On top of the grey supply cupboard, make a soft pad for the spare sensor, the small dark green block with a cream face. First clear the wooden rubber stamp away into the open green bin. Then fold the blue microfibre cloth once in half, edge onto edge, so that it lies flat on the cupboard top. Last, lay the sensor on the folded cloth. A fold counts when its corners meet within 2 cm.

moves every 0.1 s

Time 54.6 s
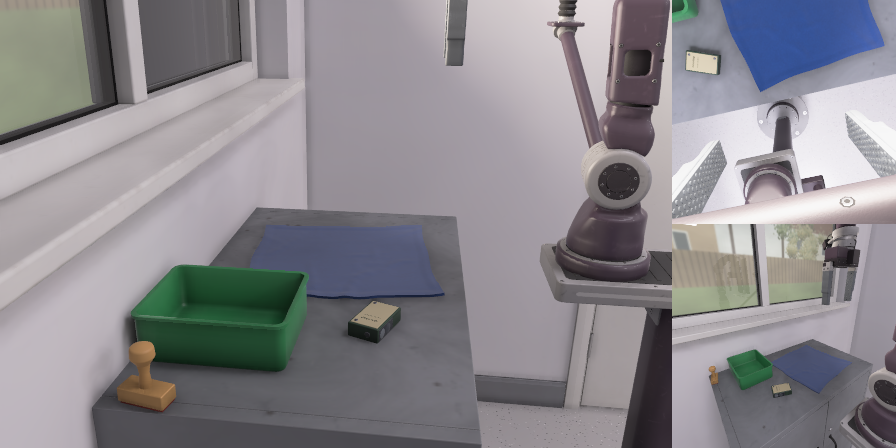C520 R543524492500600500513500599110e596475463

R500500500500500500497
R495504495500500501500
R486510487500500502492
R475517478501500504500
R467522471501500505495
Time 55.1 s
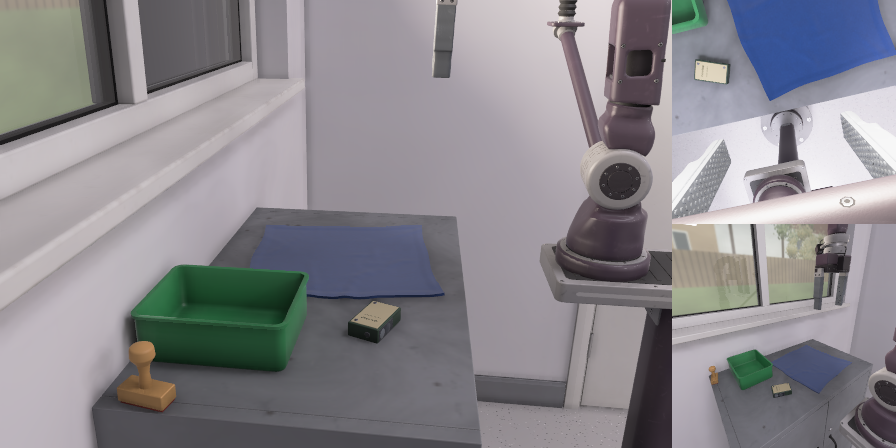C520 R536528486497600501513499599097e595475463

R463526466500500506500
R461527464500500506495
R461527464500500506500
R461526464500500507495
R461527465500500507500
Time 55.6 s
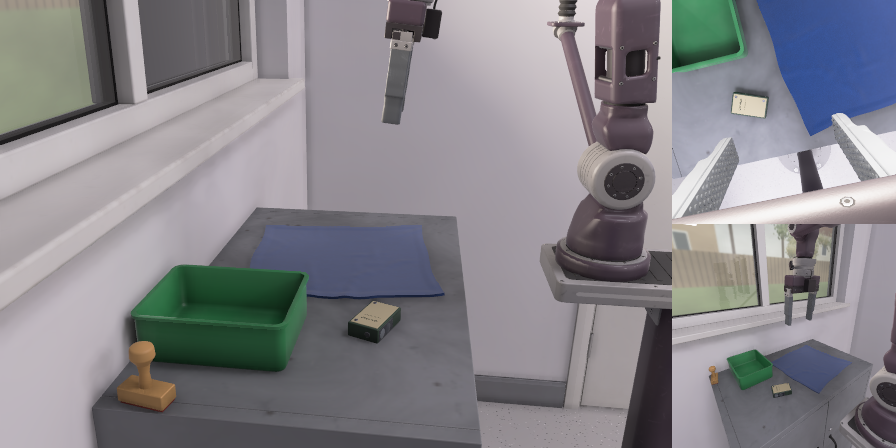C520 R518542468488599502514500599087e589475462

R460527464500499507495
R460527464501499507500
R460526464500500507494
R461527464500500507500
R461527464500500507495
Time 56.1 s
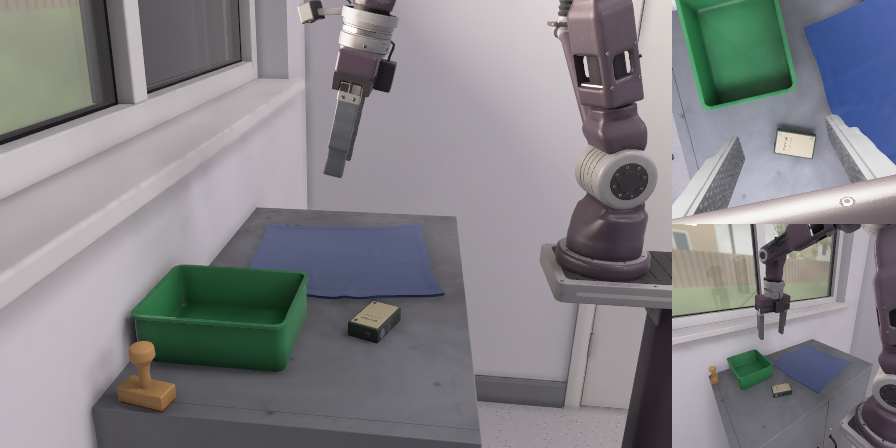C520 R498555451478598504514499599071e575478459

R461526464500500507500
R460526465500500507495
R460526465500499507500
R460527465500499507495
R460527464500500507500
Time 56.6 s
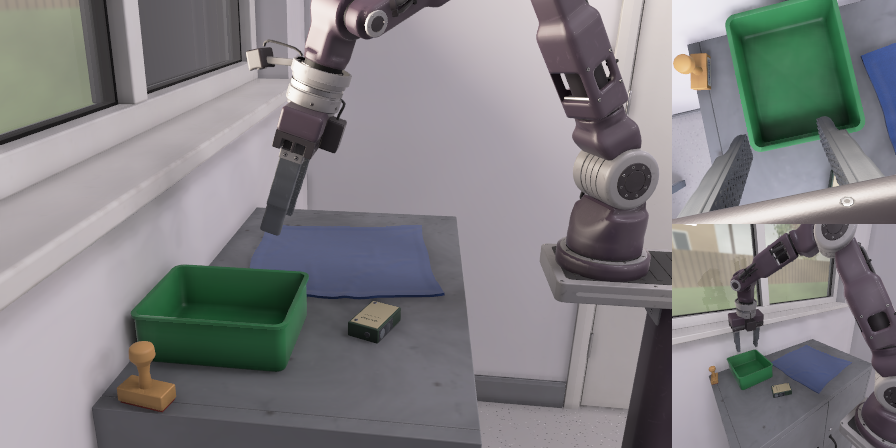C520 R479569433469595505513499599061e558485451

R460527464500500507500
R460526465501500508500
R460526465501499508500
R460526465500499507500
R460526465500500507500
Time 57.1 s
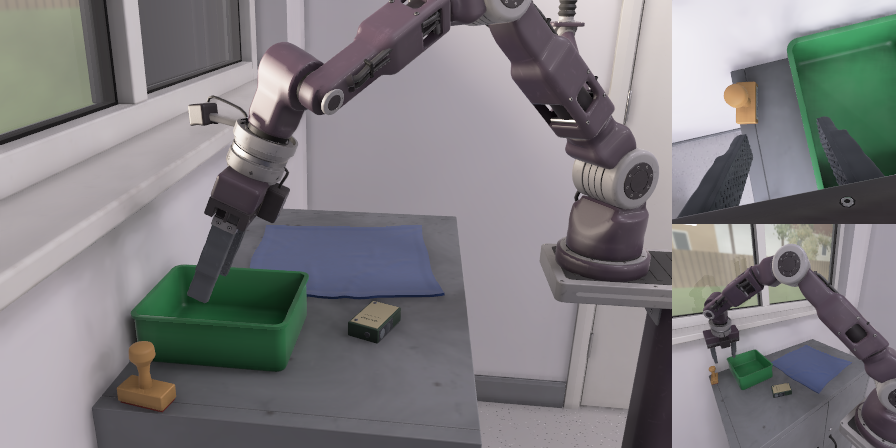C520 R460582415460591506513500599061e543499437

R463524467500500507500
R467522470500499506500
R476515480500499505500
R488507491
R496501498500500502500
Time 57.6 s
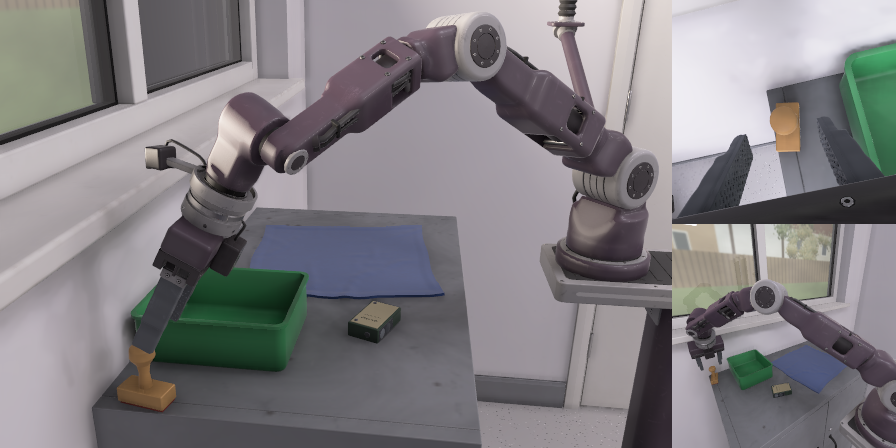C520 R449589405454588506513500599061e535514428

hold
hold
R493510501
R487521503
R483529504
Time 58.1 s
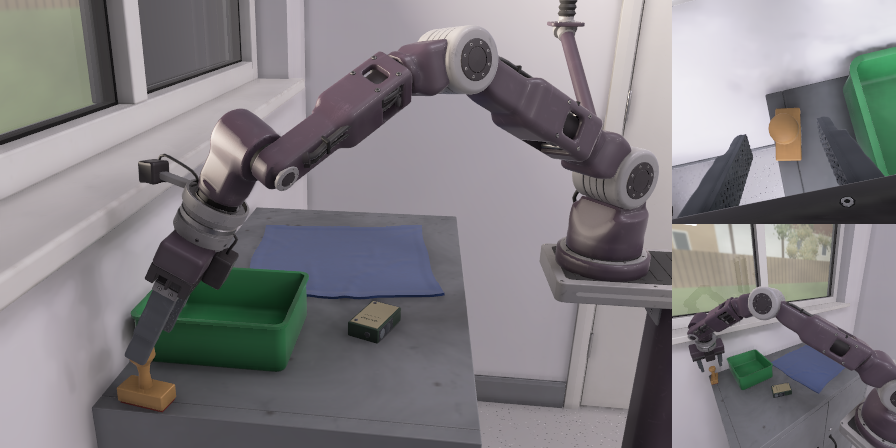C520 R446595406454588506513500599061e533517427

R483530504
R485526503
R488519502
R494511501
R498504500
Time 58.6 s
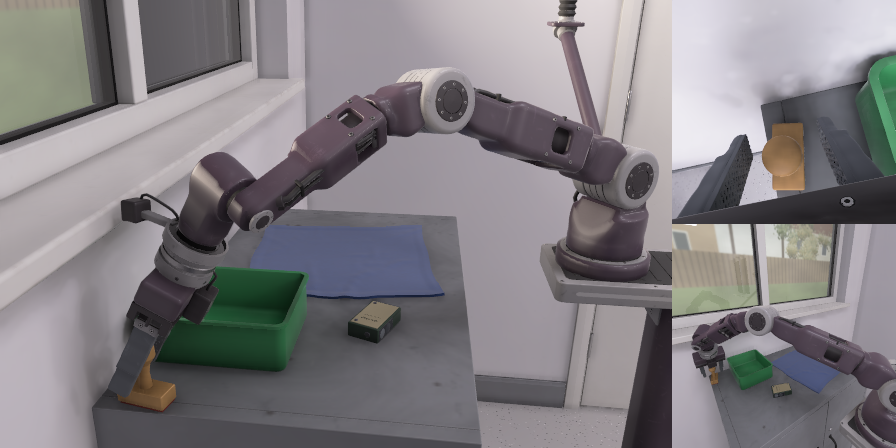C520 R440605407454588506513500599061e527528427

hold
R500500500500500500460
R500500500500500500460
R500500500500500500460
R500500500500500500460
R500500500500500500469
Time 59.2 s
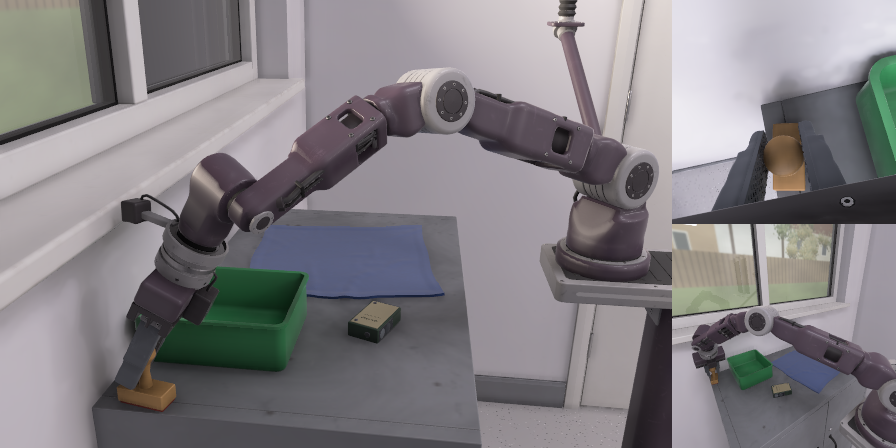C520 R440605407453588506513500599029e527528427

hold
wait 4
R505489500
R511477500
R516465505
R519459512
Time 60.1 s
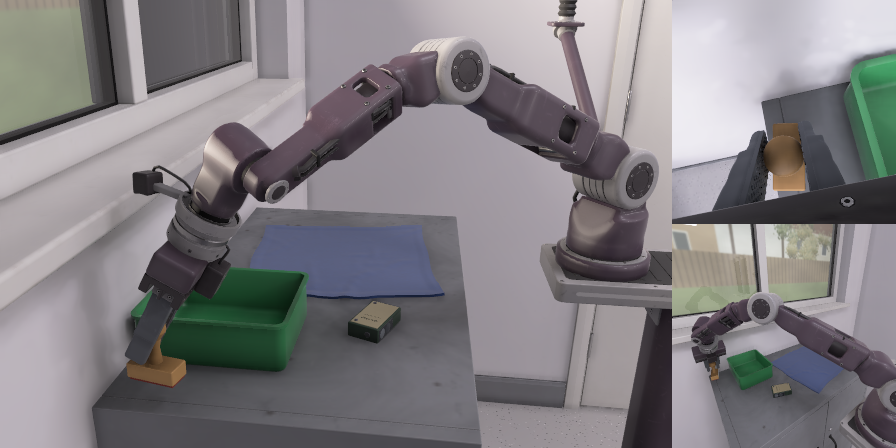C520 R445595408453588506513500599028e531520428

R518460523
R516464533
R515474542
R516484548e515470531
R517493551
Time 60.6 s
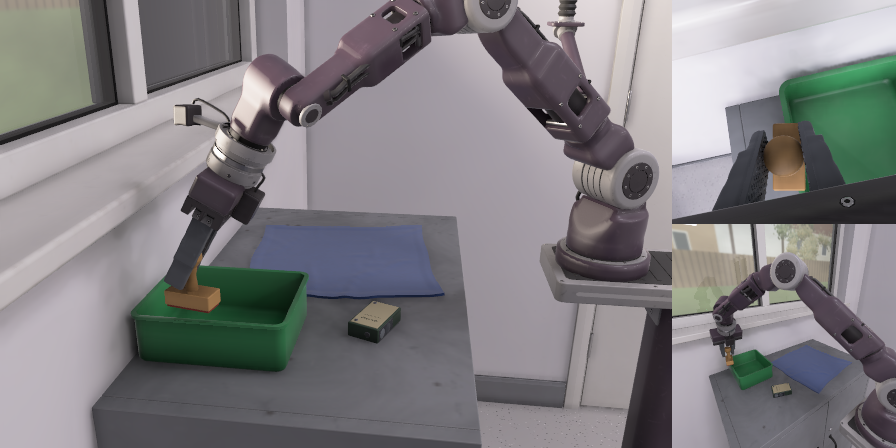C520 R453581426453588506513501599028e540502439

R517498550
R515500545
R513500537
R508500522
hold
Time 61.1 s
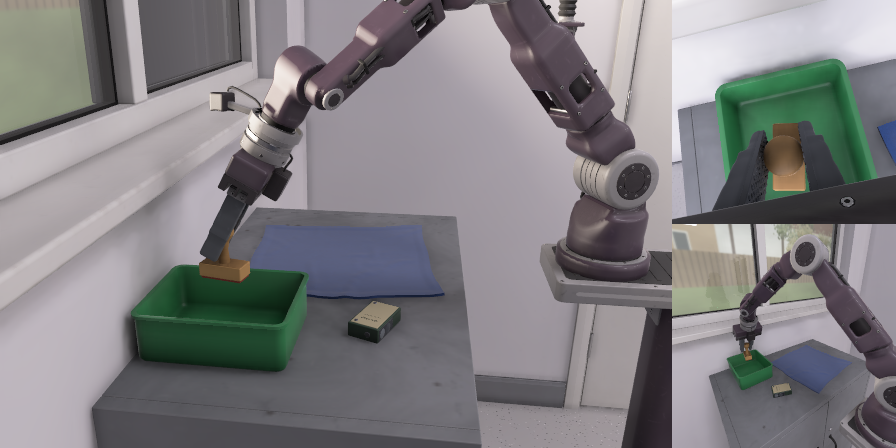C520 R458581444453588506513500599028e545494449

hold
R500500500
hold
R500510500
R500528500
R500542500
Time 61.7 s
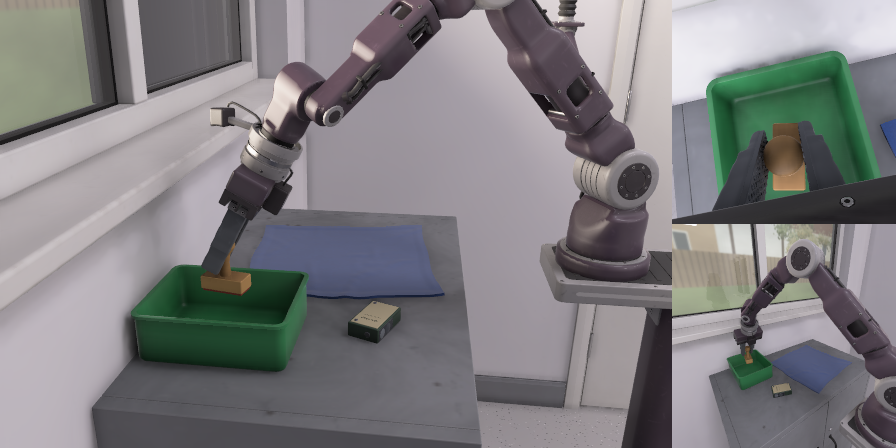C520 R458588444454588506513500599028e543495448

R500546500
R500540500
R501530500
R501517500500500500527
R500507500
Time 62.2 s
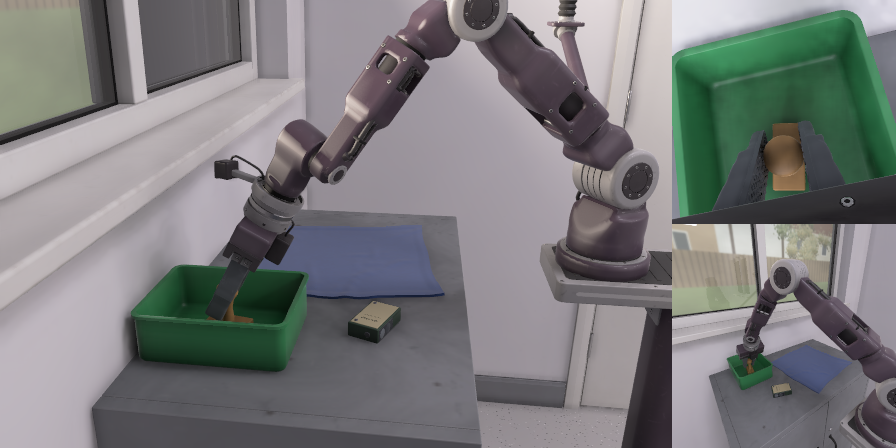C520 R459603444453588506513500599028e538503440

hold
hold
hold
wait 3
R506489499
R513476498
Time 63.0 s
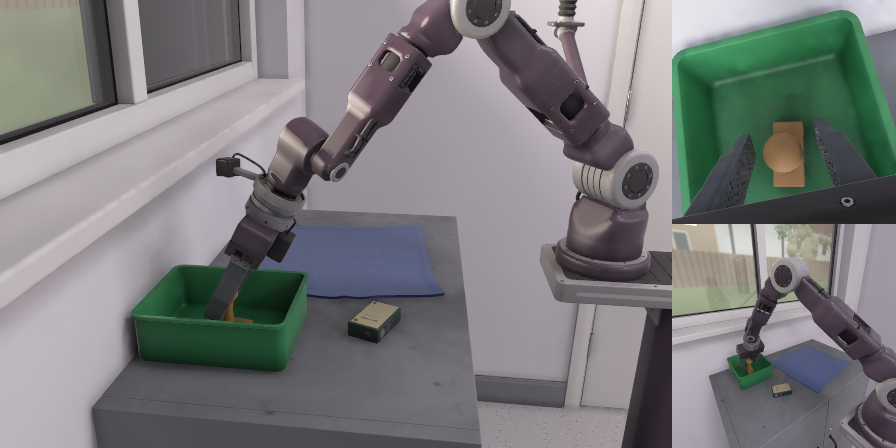C520 R460601444453588506513500599055e538502440

R520464499500500498500
R523460503499502495500
R519470521498504490500
R513485540497505485484
R508497552496506482500
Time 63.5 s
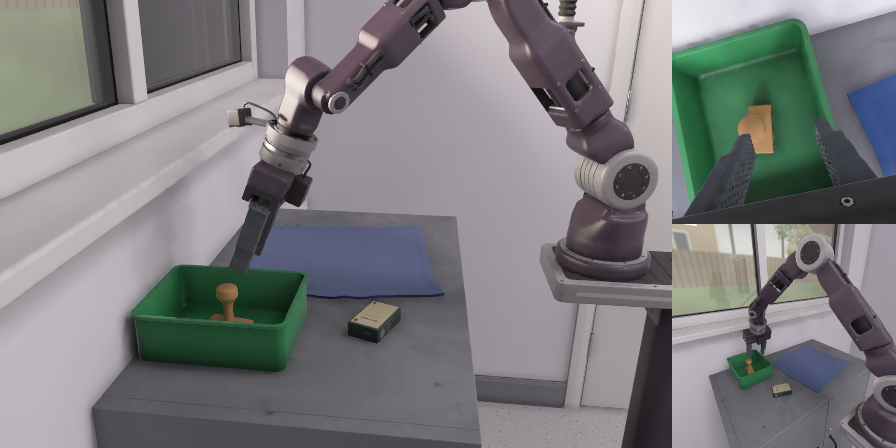C520 R468588454467594506518500598055e545493454

R507503555495506482475
R506514553495506482500
R505524547496506482500
R505532533497506484500
R504533521498505487500
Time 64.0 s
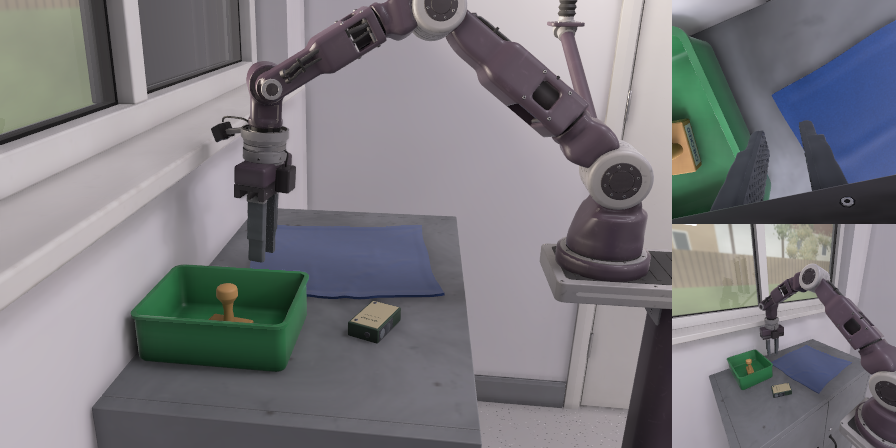C520 R471597475496600501528501596030e533505472

R502523510499503493500
hold
hold
R500499500500500500500
hold
R500500500
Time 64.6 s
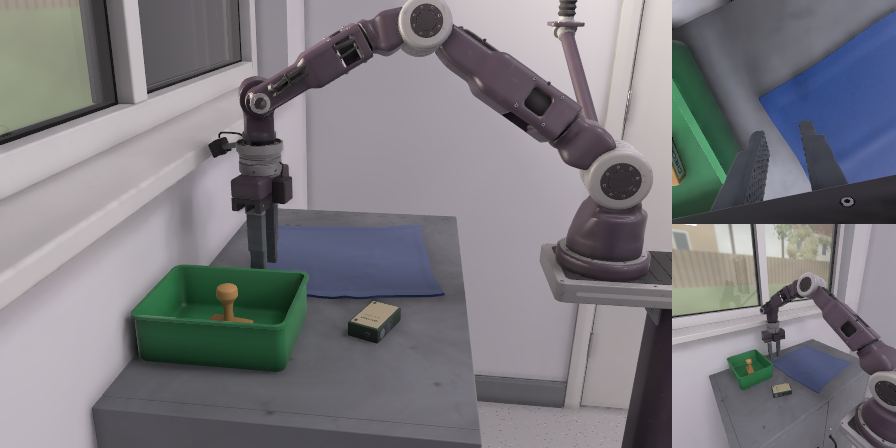C520 R471601477500600500530500595030e529510474

R501506502
R502517506
R503524508
R503525507e495510508
R502521504
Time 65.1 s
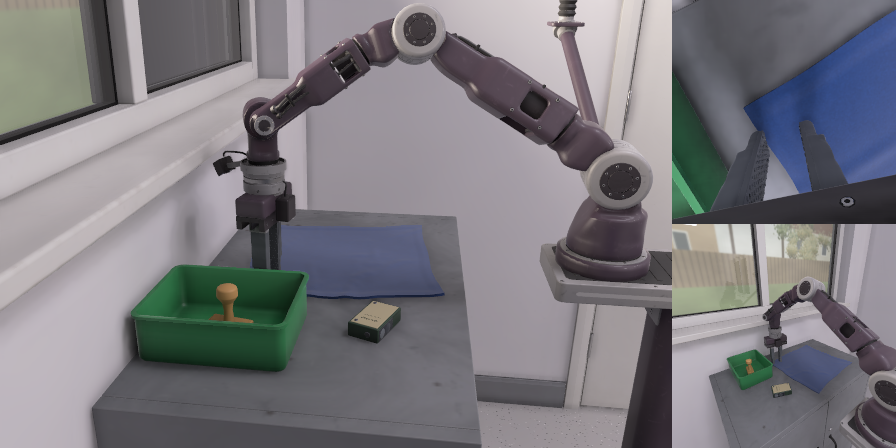C520 R472610480500600500530500595030e527513476

R501516502
R500510501500500500492
R500504502
R501503503500500500490
R502503504
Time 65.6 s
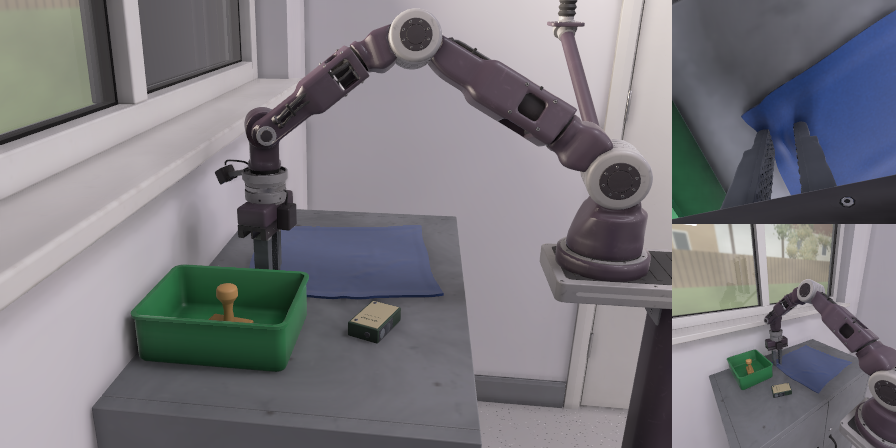C520 R472613480500600500530500595020e526515477

R502503504500501500490
R502503504500501500490
R501503504500500500495
R502503505500500499495
hold
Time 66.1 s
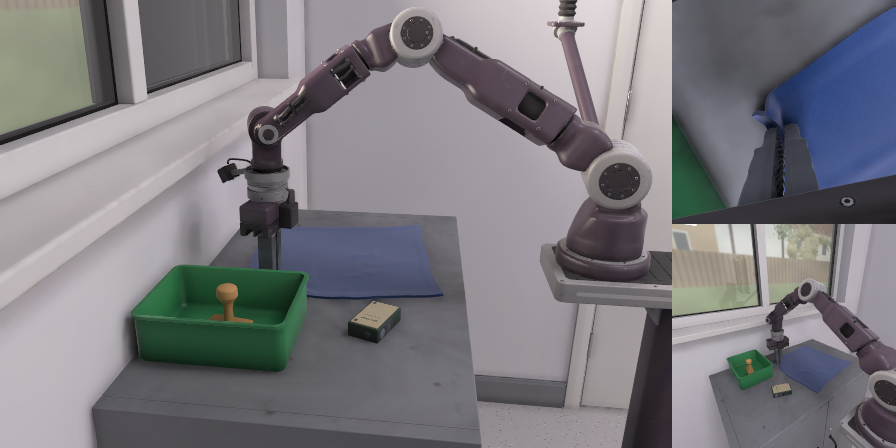C520 R473613482500600500530500595005e527515478

hold
hold
R501504501500500500490
R501500503
R501489508501498500500
